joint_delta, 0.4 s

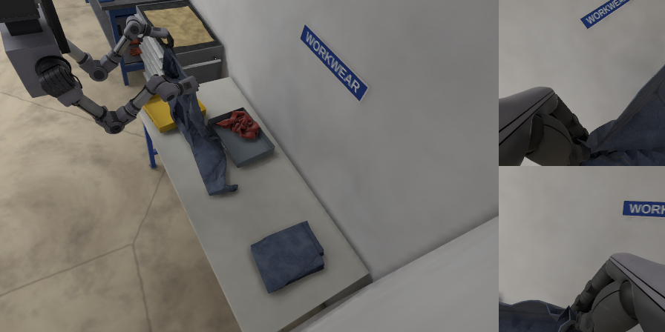R joints 21 -2 112 22 -63 16, 632 -167 1269, 45 55 -70, 88 -14 45, 0, tips 11 38 124, 20 48 125, 5 50 127, -11 47 122, -28 48 109. L joints 27 -11 110 10 -76 -18, 634 154 1270, 44 -16 -88, -83 31 -47, 0, tips 11 -41 123, 21 -49 125, 5 -51 127, -11 -47 122, -28 -48 109. Torso joints 669. Base. Camera 106 -1370 2415, 39 43 -81, 86 -48 16

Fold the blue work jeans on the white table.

R503498500496498505500t508535482i498480490m500486492r500500500l500500500 L501500502498497500500t509467482i498521489m500512493r499499500l500499501 B500500500
